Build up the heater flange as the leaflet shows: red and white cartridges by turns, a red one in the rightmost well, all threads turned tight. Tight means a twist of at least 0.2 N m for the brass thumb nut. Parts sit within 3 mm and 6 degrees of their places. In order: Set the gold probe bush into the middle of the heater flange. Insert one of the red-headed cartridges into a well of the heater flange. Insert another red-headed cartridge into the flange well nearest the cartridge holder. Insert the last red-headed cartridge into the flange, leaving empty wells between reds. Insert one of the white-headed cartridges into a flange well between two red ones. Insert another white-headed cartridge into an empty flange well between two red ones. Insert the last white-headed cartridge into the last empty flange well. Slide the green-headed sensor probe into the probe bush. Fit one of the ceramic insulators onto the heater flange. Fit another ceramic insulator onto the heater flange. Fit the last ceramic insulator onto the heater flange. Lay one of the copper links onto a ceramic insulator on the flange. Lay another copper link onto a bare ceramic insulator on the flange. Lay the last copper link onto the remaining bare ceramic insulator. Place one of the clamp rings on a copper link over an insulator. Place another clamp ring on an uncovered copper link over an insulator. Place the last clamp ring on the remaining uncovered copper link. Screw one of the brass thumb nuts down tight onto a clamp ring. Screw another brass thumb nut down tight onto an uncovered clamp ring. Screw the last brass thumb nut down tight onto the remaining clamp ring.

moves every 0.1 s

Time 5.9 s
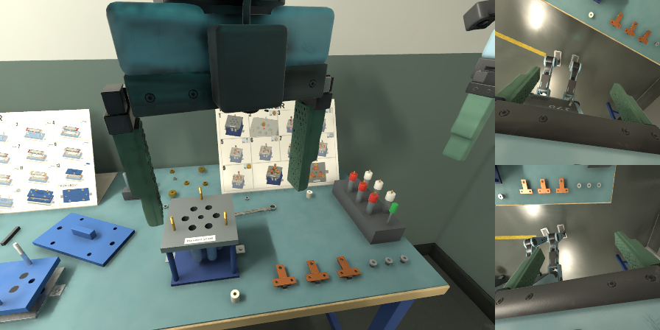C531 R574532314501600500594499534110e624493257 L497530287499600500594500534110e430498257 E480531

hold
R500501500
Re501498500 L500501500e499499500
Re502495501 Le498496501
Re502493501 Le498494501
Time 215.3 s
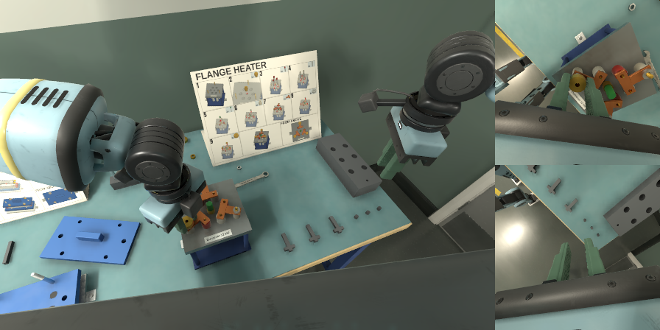C550 R570592323500600500518500598023e633535280 L468612304499600500547501588023e399529290 E493550

hold
L500500501500513499500
L500500501500535499500
L500500501500550500500e500499500
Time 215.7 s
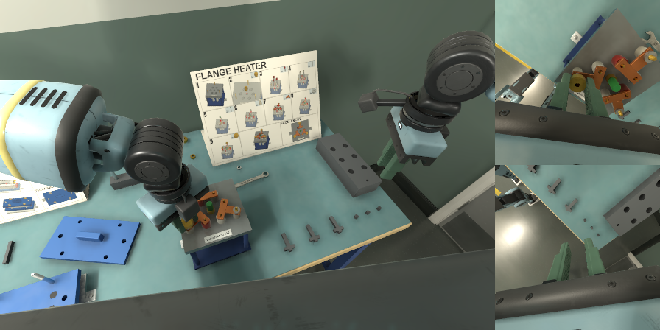C550 R570592323500600500518500598023e633535280 L468612304499600500574501567023e398530290 E493550

L500500501500555500500
L500500501500556500500e500499500
L500500501500555500500
L500500501500555500500e500499500
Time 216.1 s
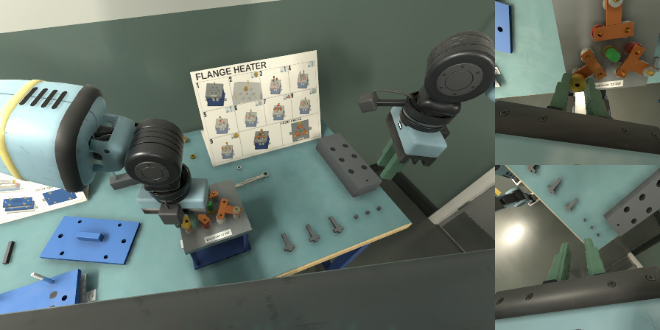C550 R570592323500600500518500598023e633535280 L468612304499600500599501490023e398530290 E493550

L500500501500556500500
L500500501500556500500
L500500501500555500500e500499500
L500500501500556500500
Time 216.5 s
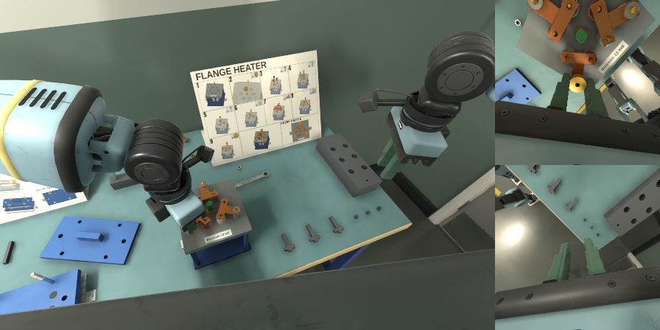C550 R570592323500600500518500598023e633535280 L469612304499600501558501418023e398530290 E493550

L500500501500556500500
L500500501500556500500e499499499
L500500501500556500500
L500500501500555500500
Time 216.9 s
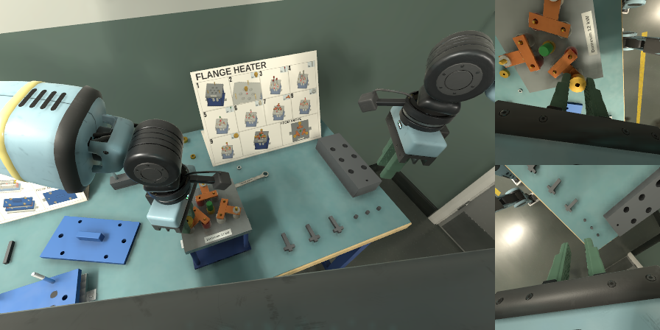C550 R570592323500600500518500598023e633535280 L468612304500600501487501401023e398530290 E493550

L500500501499555500500e500499500
L500500501499556500500
L500500501500556500500
L500500501500556500500e500499500
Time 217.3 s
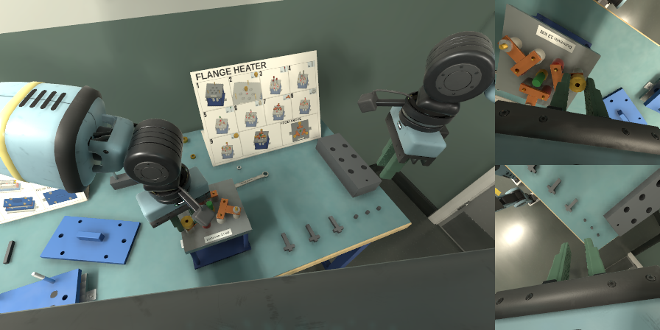C550 R570592323500600500518500598023e632535280 L468612304500600500412500452023e398531290 E493550

L500500501500556500500
L500500501500556500500
L500500501500555500500e500499501
L500500501500556500500
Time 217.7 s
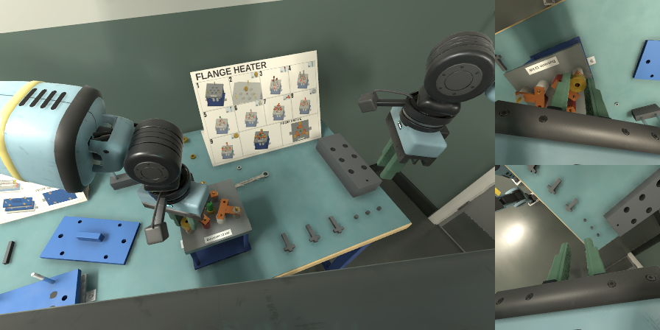C550 R570592323500600500518500598023e633535280 L469612304500600500406500534023e398530290 E493550

L500500501500556500500
L500500501500555500500e501499500
L500500501500556500500
L500500501500544500500
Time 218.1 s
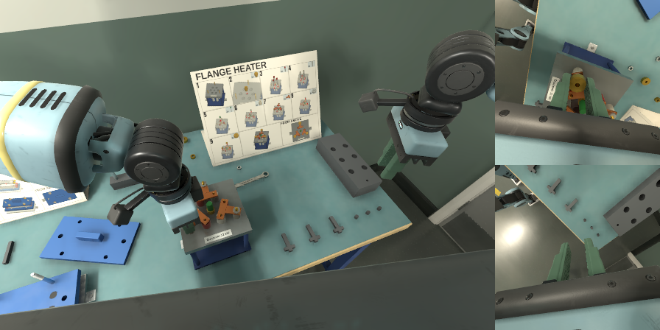C550 R570592323500600500518500598023e633535280 L468612304499600500454500589023e398530290 E493550

L500500501500521500500
hold
hold
L500500501500500500510
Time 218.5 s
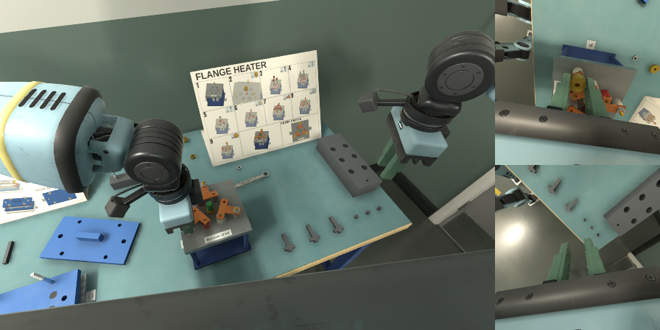C550 R570592323500600500518500598023e633535280 L468612304499600500471500596023e398531290 E493550

L500500501500500500509
hold
hold
L500500499500495500500
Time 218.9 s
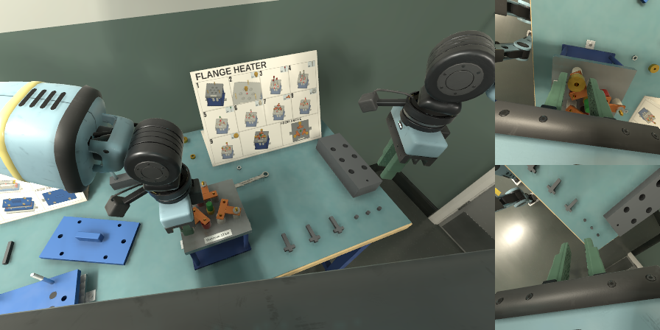C550 R570592323500600500518500598023e633535280 L468612304499600500470500596032e398531290 E493550

L500500499500476500500e501497500
L500500500500456500500
L500500500500446500500
L500500500500444500500e500499500
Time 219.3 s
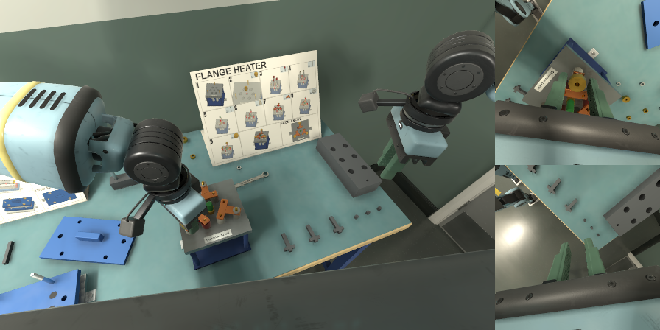C550 R570592323500600500518500598023e633535280 L468612304500600500425500566032e398531290 E493550

L500500500500445500500
L500500500500444500500e501498500
L500500500500444500500
L500500500500445500500
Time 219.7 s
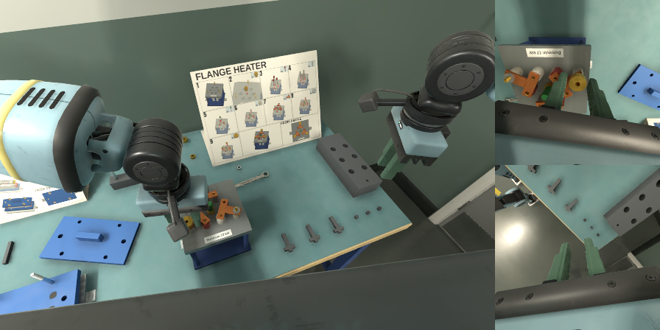C550 R570592323500600500518500598023e633535280 L469612304500600500403500477032e398530290 E493550

L500500500500444500500e500499500
L500500500500444500500
L500500500500444500500
L500500500500444500500e501499500
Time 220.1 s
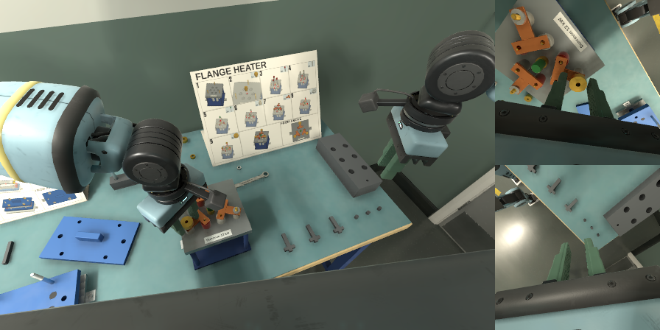C550 R570592323500600500518500598023e633535279 L468612304500600500444500417032e397530290 E493550

L500500500500445500500
L500500500500445500500e501498500
L500501500500445500500
L500499500500444500500
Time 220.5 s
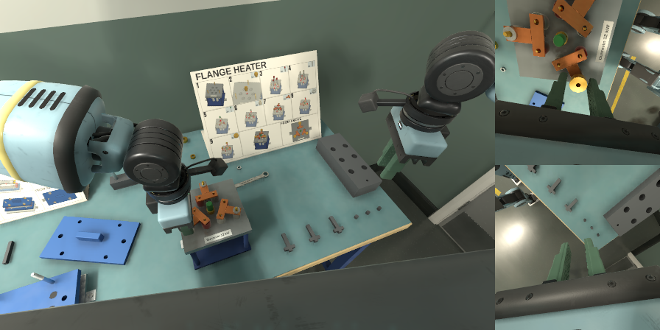C550 R570592323500600500518500598023e633535280 L468612304500600501535501406032e398530290 E493550

L500500499500443500500e501499500
L500500500500445500500
L500500500500445500500e501498500
L500501500500444500500
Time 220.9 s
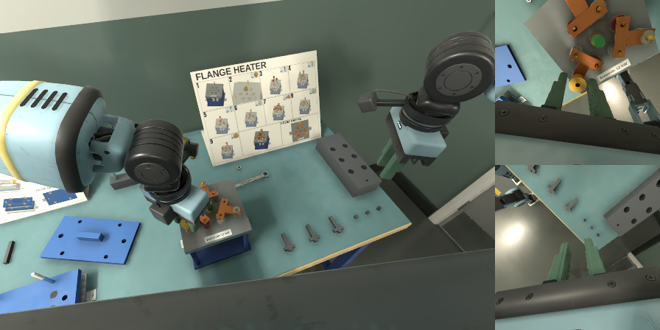C550 R570592323500600500517500598023e632535280 L468612304499600501589501454032e398530290 E493550

L500500501500443500500
L500500500500444500500e500499500
L500500500500444500500
L500499500500444500500e500498500
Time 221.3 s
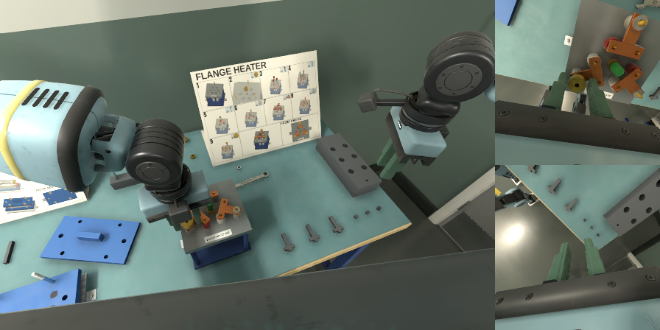C550 R570592323500600500517500598023e632535280 L469612304499600500589501546032e398530290 E493550

L500500500500445500500
L500500500500449500500
L500500500500468500500
L500500500500489500500e501497500
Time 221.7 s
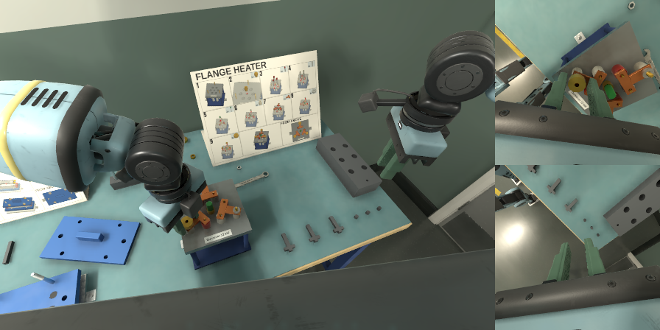C550 R570592323500600500518500598023e633535280 L468612304499600500547501588032e398530290 E493550

L500500500
hold
L500500500500500500468
hold
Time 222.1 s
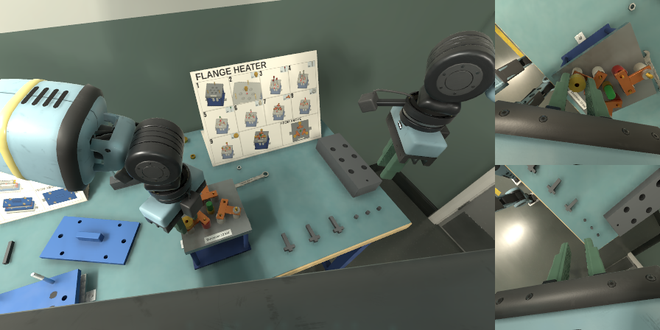C550 R570592323500600500518500598023e633535280 L468612304499600500547501588024e399529290 E493550

hold
hold
L500500501501504500500
L500500501501524500500
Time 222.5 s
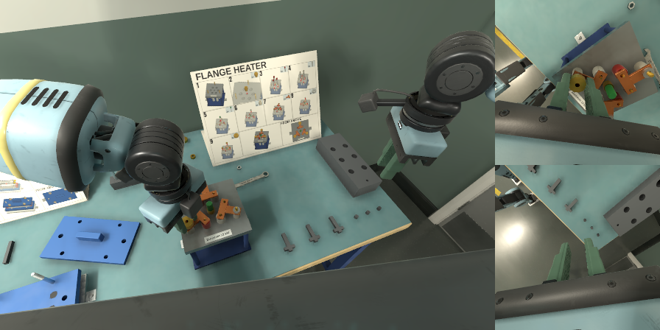C550 R570592323500600500518500598023e633535280 L468612304499600500553501585023e399529290 E493550

L500500501500544500500
L500500501500553500500e500499500
L500500501500556500500
L500500500500556500500
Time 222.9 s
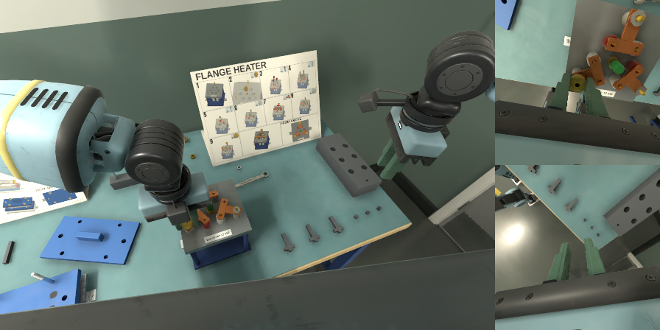C550 R570592323500600500518500598023e632535280 L468612304499600501598501521023e398530290 E493550

L500500500500556500500e500499500
L500500500500556500500
L500500500499556500500
L500500500499556500500e500499500
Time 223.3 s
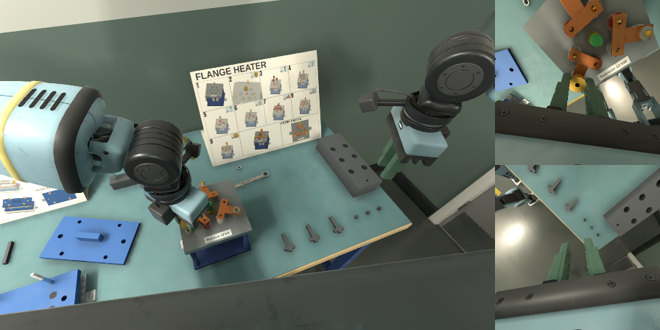C550 R570592323500600500518500598023e633535280 L469612304499600501580501440023e398530290 E493550

L500500500500555500500
L500500500500556500500
L500500500500556500500e500499499
L500500501500556500500
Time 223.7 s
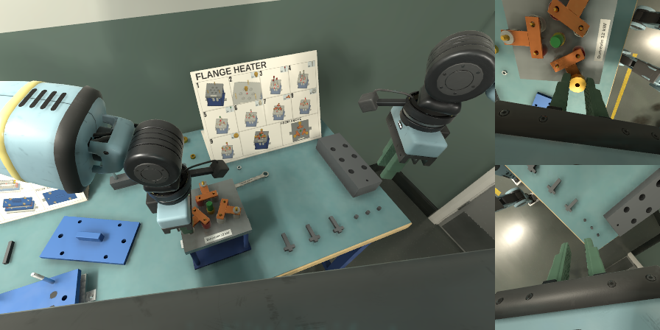C550 R570592323500600500518500598023e633535280 L469612304500600501519501402023e398530290 E493550

L500500501500556500500
L500500501500556500500e499500500
L500500501500555500500
L500500501500556500500
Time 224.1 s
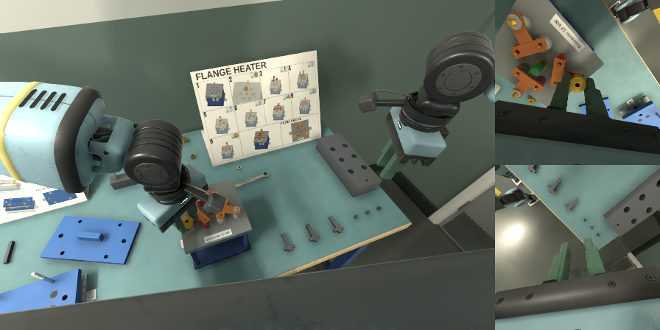C550 R570592323500600500518500598023e632535280 L469612304500600501432500427023e398530290 E493550

L500500501500556500500e500499500
L500500501500556500500
L500500501500556500500
L500500501500556500500e501499501
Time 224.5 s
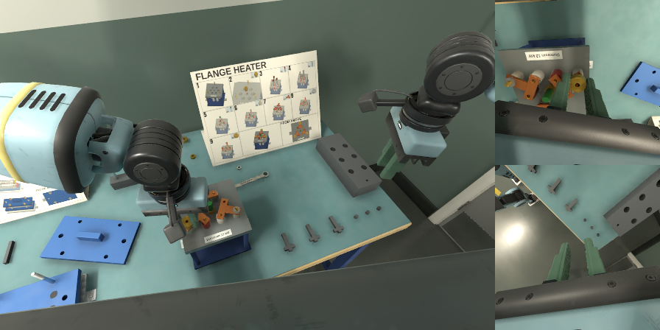C550 R570592323500600500518500598023e633535280 L468612304500600500400500504023e398531290 E493550

L500500501500556500500
L500500501500555500500
L500500501500556500500e502499500
L500500501500556500500
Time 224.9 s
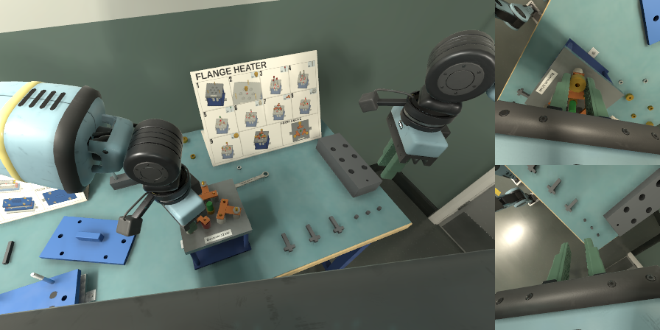C550 R570592323500600500518500598023e633535280 L468612304500600500429500570023e398530290 E493550

L500500501500552500500
L500500501500532500500
L500500501500511500500
hold
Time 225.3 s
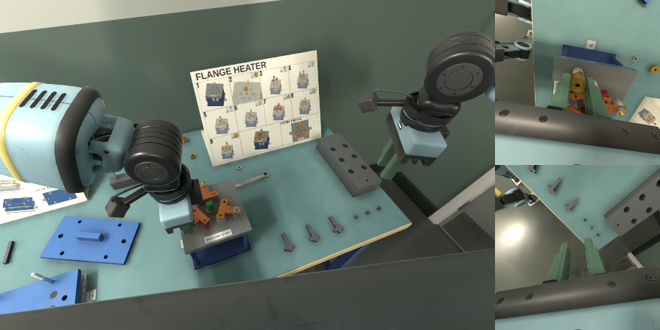C550 R570592323500600500518500598023e633535280 L468612304500600500471500596023e398531290 E493550

hold
L500500501500499500510
L500500501500499500509
hold
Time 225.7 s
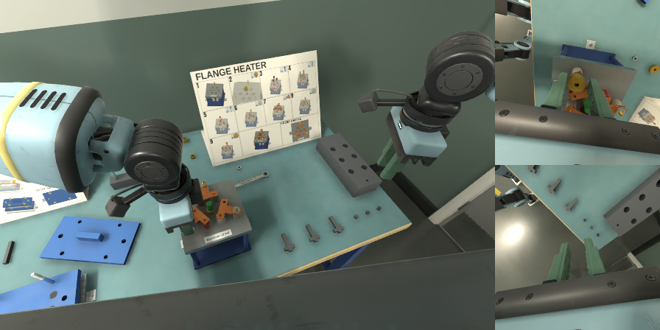C550 R570592323500600500518500598023e633535280 L468612304500600500471500596032e398531290 E493550

L500500500500500500500
L500500500500496500500
L500500500500476500500e501496500
L500500500500454500500
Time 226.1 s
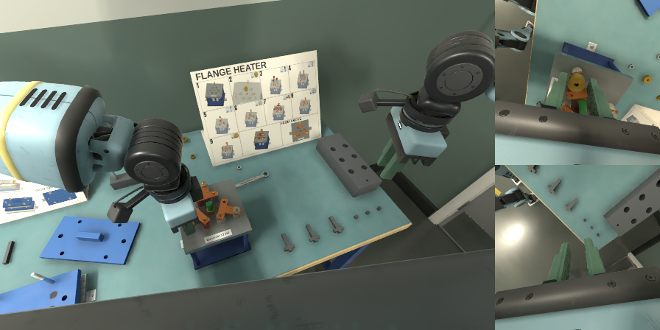C550 R570592323500600500518500598023e633535280 L468612304500600500448500585032e398530290 E493550

L500500499500444500500
L500500499500443500500e501499500
L500500500500443501500
L501500500500443500500
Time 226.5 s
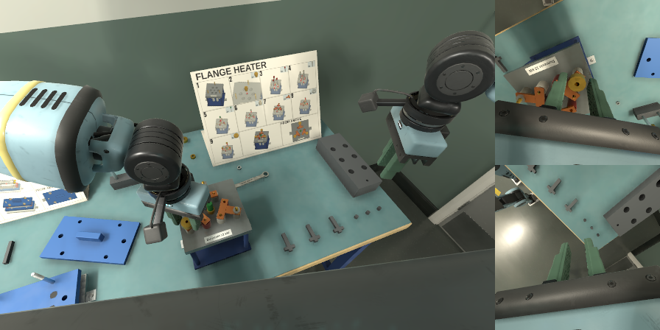C550 R570592323500600500518500598023e633535280 L468612304500600500401500516032e398530290 E493550

L501500500500442500500e500499500
L499500500500442500500
L500500500500442500500e500498500
L500500500500443500500
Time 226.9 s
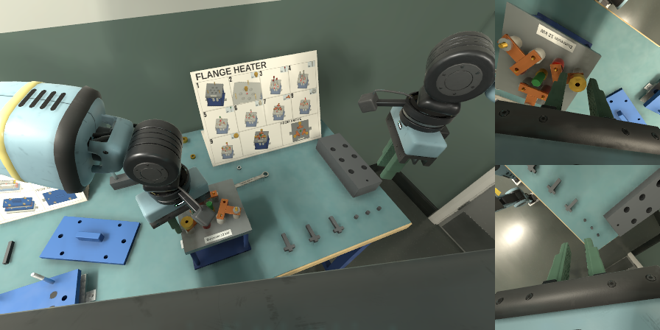C550 R570592323500600500518500598023e633535280 L468612304500600500418500443032e398530290 E493550

L500500500500443500500
L500500500500442500500e501499500
L500500500500442500500
L500500500500442500500
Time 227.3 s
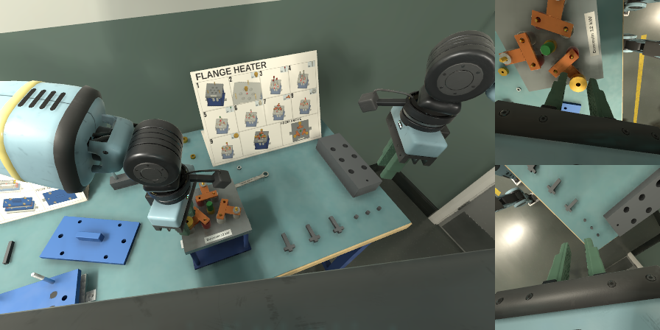C550 R570592323500600500518500598023e633535280 L468612304500600501502501400032e398530290 E493550

L500501500500442500500e501499501
L500500500500442500500
L500499500500443500500
L500499500500447500500e501499500
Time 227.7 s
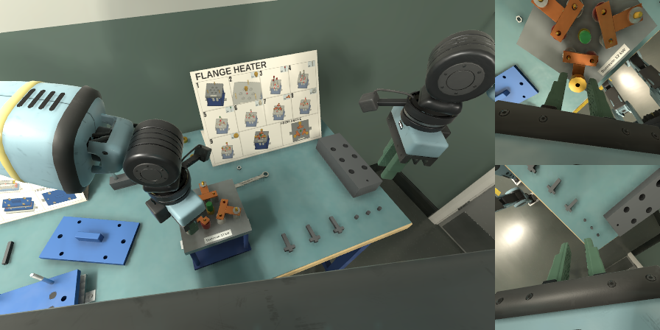C550 R570592323500600500518500598023e633535279 L468612304499600501571501429032e398530290 E493550

L500500500500467500500
L500500500500488500500
L500501500
hold
L500500500500500500468
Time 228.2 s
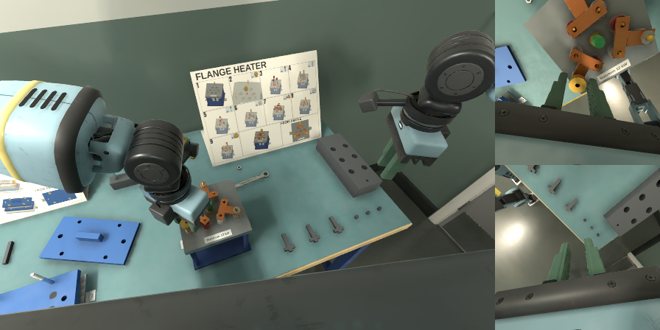C550 R570592323500600500518500598023e633535279 L468612304499600501588501453032e398530290 E493550

hold
hold
hold
L500500500500504500500
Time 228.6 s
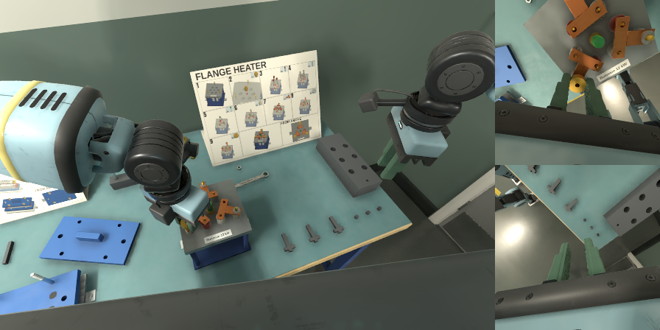C550 R570592323500600500518500598023e633535280 L469612304499600501588501453023e398530290 E493550

L500500500500523500500
L500500500500544500500e500499500
L500500500500553500500
L500500500500555500500
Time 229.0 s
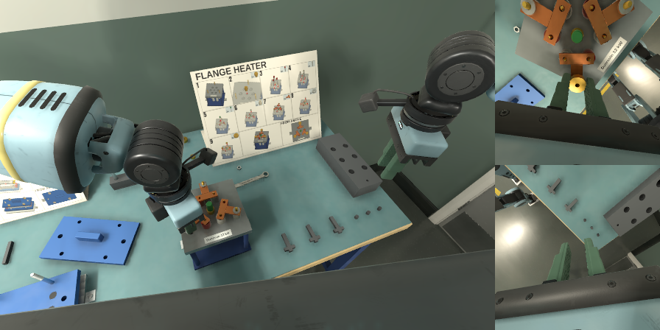C550 R570592323500600500518500598023e633535279 L469612304500600501551501414023e398530290 E493550

L499500500500555500500e500499499
L499500501500554500500
L499500501500556500500
L499500501500556500500e500499500
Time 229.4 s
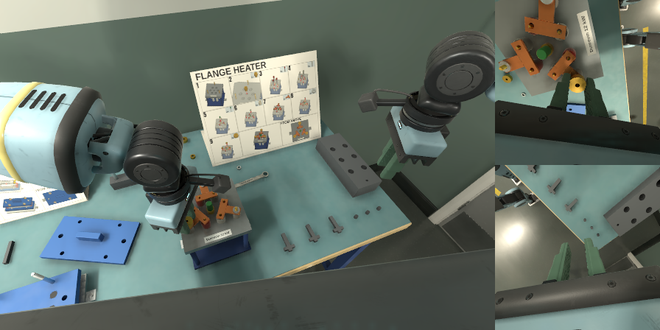C550 R570592323500600500518500598023e632535280 L469613304500600501470501405023e398531290 E493550

L499500501500555500500
L499500501500555500500
L499500501500555500500e501499500
L499500501500554500500
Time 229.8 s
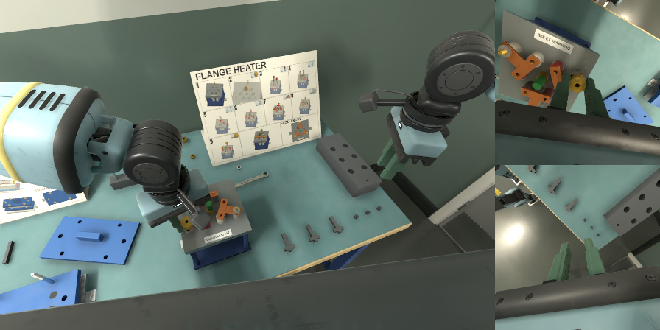C550 R570592323500600500518500598023e633535280 L469612304500600500409500458023e398530290 E493550

L500500502500547500500
L500500502500539500500
L500500502500531500500e501498501
L500500502500525500500
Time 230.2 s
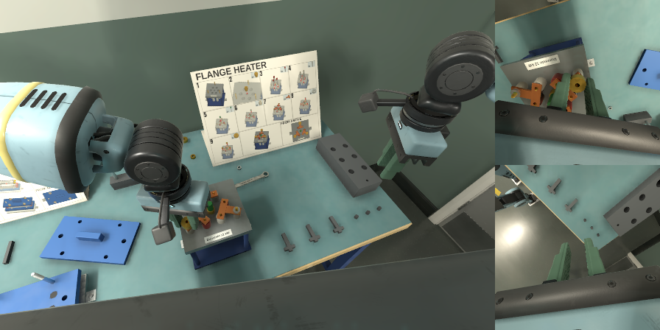C550 R570592323500600500517500598023e633535280 L469612304500600499401500517023e398530290 E493550

L500500501501515500500
L500500501501506500500
hold
hold
L500500501500501500521
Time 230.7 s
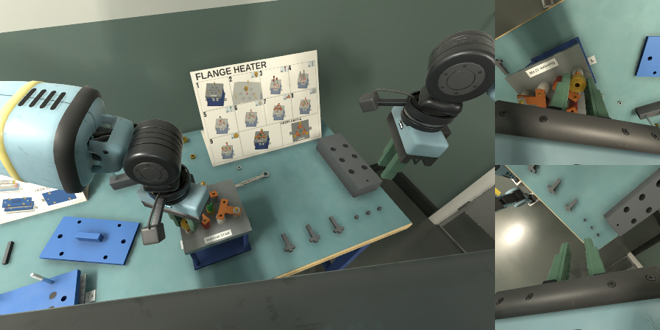C550 R570592323500600500518500598023e633535279 L468612304500600500404500529023e398530290 E493550

hold
hold
hold
hold
hold
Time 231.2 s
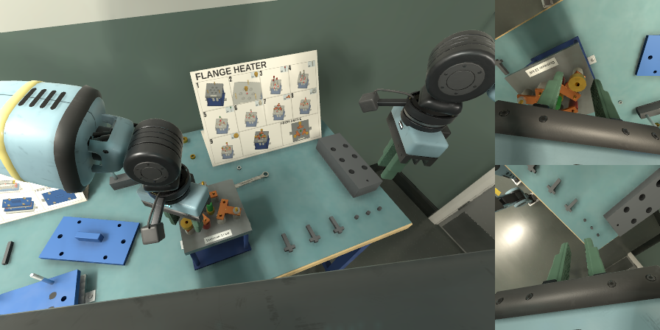C550 R570592323500600500518500598023e633535279 L468612304500600500405500530044e398530290 E493550

hold
hold
L500492501500495500500
L499478502500486500500
L497475508500475500500
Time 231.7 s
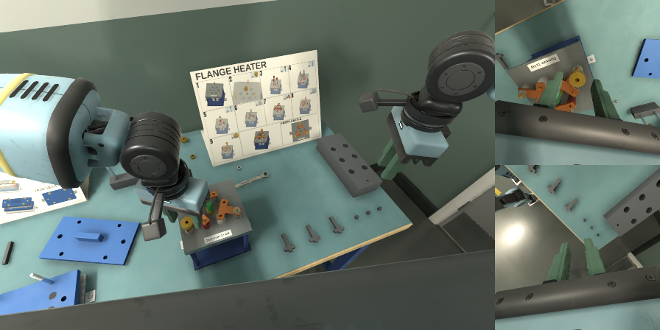C550 R570592323500600500518500598023e633535279 L468608304500600500402500520044e397528289 E493550

L495485515500467500500e498490496
L493497520500463500500e500495498
L493504520500462500500e501501500
L493509519500462500500e501505502
